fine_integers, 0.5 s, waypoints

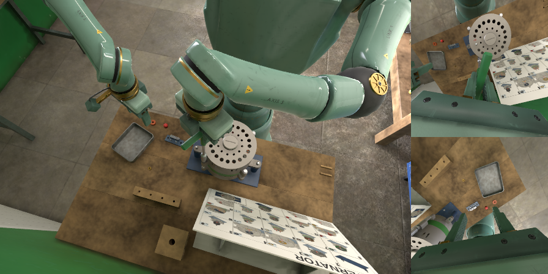R 404 -297 982, 0 0 -100, -41 -91 0, 58. L 465 -82 1101, -1 0 -100, 53 85 -1, 14. Base. Camera 675 -20 1574, -40 -11 -91, -28 96 0
40397,-29675,98222,-30703,6614,-15,5833,46504,-8234,110132,-8574,-30155,56,1407,0,0,0

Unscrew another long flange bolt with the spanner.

40391,-29663,98244,-30702,6615,-15,5832,46519,-8037,110092,-16120,-26864,34,0,4,-9,0
